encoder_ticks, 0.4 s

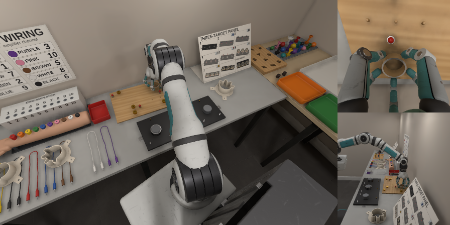R joints 23 63 60 0 57 -47, 702 -270 37, 0 0 -100, 91 41 0, 68, tips 0 -42 147, 40 -13 147, 25 34 147, -25 34 147, -39 -13 146. Torso joints 679. Base. Head -37 54. Camera 3 141 816, 47 -36 -81, -60 -80 0
2308,2762,2726,2049,2702,1512,68,0,-42,147,40,-13,147,25,34,147,-25,34,147,-39,-13,146,679,0,0,2048,1629,2657

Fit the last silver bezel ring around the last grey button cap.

2308,2765,2726,2049,2699,1512,60,0,-36,147,34,-11,147,22,30,147,-21,29,147,-35,-11,147,679,0,0,2048,1630,2656
